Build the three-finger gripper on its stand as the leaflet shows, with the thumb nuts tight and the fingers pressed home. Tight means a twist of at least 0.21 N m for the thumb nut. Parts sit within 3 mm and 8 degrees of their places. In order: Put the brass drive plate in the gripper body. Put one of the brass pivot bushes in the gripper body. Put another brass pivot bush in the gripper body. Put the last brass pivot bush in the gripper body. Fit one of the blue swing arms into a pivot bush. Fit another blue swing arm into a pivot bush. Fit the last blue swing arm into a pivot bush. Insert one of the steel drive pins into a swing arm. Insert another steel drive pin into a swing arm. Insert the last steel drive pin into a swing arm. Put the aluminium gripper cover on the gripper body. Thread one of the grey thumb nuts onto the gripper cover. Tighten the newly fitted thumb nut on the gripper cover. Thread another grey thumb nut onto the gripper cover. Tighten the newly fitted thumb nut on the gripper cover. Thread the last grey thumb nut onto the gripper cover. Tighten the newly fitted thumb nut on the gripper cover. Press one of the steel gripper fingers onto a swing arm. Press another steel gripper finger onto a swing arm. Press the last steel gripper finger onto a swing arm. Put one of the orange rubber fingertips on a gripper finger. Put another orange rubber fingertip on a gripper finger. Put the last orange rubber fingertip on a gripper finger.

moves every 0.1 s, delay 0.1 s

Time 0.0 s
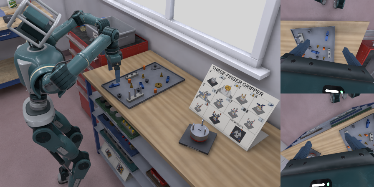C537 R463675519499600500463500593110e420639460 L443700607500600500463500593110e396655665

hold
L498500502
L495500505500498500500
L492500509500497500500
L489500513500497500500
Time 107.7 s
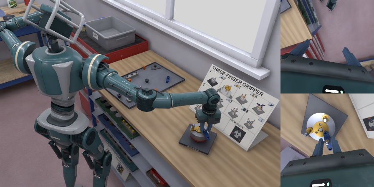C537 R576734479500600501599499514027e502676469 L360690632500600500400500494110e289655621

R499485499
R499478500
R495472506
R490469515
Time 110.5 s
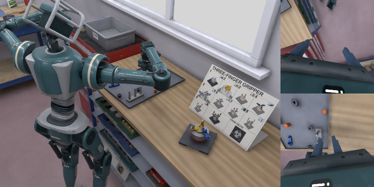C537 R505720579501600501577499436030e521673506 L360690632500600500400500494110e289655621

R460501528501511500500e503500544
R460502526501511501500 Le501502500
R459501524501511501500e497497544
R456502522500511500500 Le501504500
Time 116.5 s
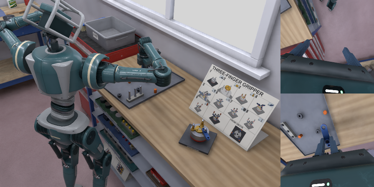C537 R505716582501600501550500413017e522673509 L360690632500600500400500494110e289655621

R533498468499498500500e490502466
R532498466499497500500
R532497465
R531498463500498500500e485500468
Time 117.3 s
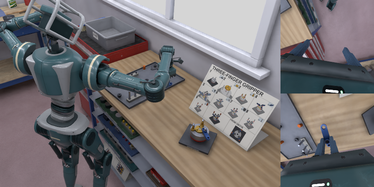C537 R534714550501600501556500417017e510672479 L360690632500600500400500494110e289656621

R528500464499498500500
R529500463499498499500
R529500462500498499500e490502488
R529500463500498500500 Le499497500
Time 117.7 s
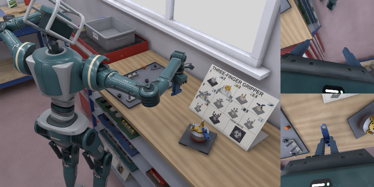C537 R546714534501600501558500419017e504672472 L360690632500600500400500494110e289656621

R530499465500497500500e496500496
R531499465 Le499498500
R530499464499498499500e500503500
R530499463499498499500 Le499497500
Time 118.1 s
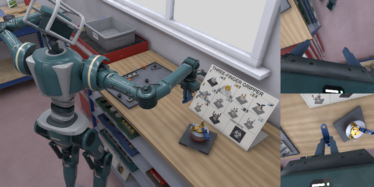C537 R559714517500600502561501421017e502672469 L360690632500600500400500494110e289656621

R529500463e504503504
R527503467
R524510472
R517515482
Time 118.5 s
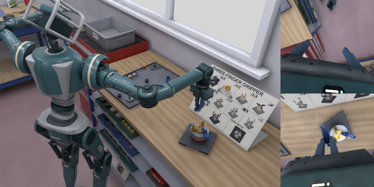C537 R572714501500600501562501422017e504672471 L360690631500600500400500494110e289656621

R509519491
R503515497
R500509499
R500504500
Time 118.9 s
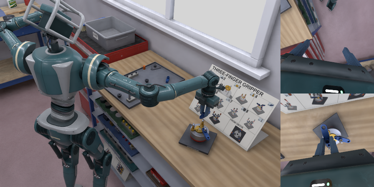C537 R576721496501600501563500422017e505672473 L360690632500600500400500494110e289656621

hold
R500500501
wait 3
R500500499
hold
R500500498500501500500
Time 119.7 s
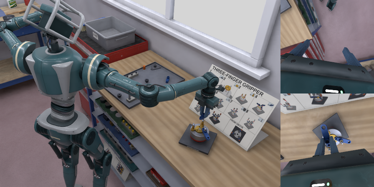C537 R576722496501600501563500422017e505672472 L360690632500600500400500494110e289656621

R500501498
R500502499500501500500
R500504500
R500505500
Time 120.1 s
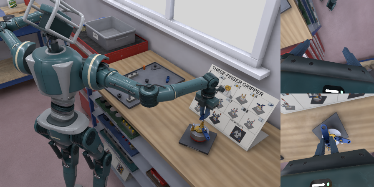C537 R576723495501600501562500421017e505672472 L360690632500600500400500494110e289656621

R500506500
R500506500
R500505500
R500505500
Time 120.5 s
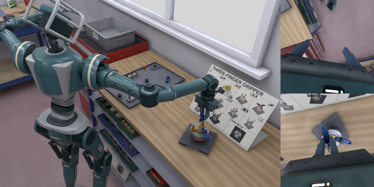C537 R576725495501600501561500421017e505673472 L360690632500600500400500494110e289656621

R500505500
R500505500
R500504500e500505499
R500503500
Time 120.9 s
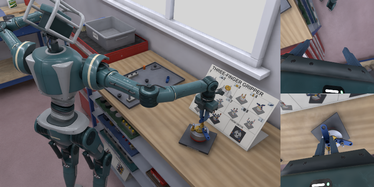C537 R576728495501600501561500421017e505673472 L360690632500600500400500494110e289656621

R500502499
R500502499
R500502500
R500502501
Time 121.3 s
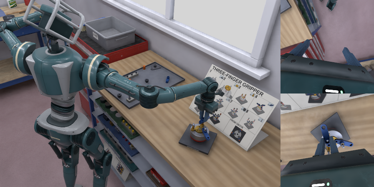C537 R577729495501600501561500421017e505674472 L360690632500600500400500494110e289656621

R500502501
R500503500
R500504500
R500504500
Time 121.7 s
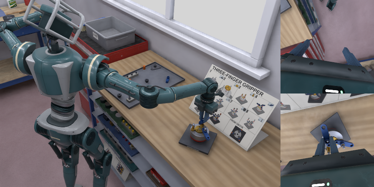C537 R577730495501600501561500421017e505674472 L360690632500600500400500494110e289656621

R500505500
R500505500
R500505500
R500505500
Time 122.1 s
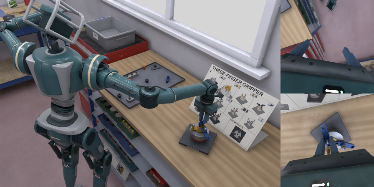C537 R577732495501600501561500421017e505674472 L360690632500600500400500494110e289656621

R500505501
R500505501
R500503500
R500502500
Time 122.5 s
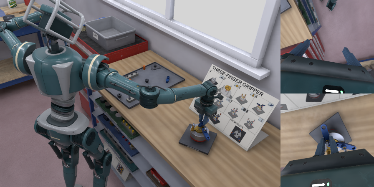C537 R577735495501600501561500421017e505675473 L360690632500600500400500494110e289656621

R500504500
R500505500
R500506500
R501501500
R500501500
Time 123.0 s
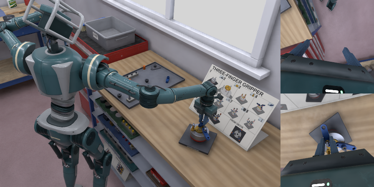C537 R577735495501600501561500421017e505675473 L360690632500600500400500494110e289656621

hold
hold
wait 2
R500501500500500500515
R499501500500500500510
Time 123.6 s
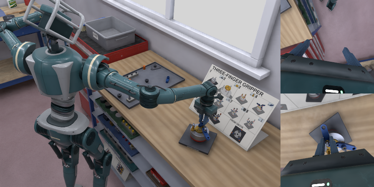C537 R577735495501600501561500421017e505674473 L360690632500600500400500494110e289656621

hold
hold
hold
hold
R500496500e501493501 Le499495500
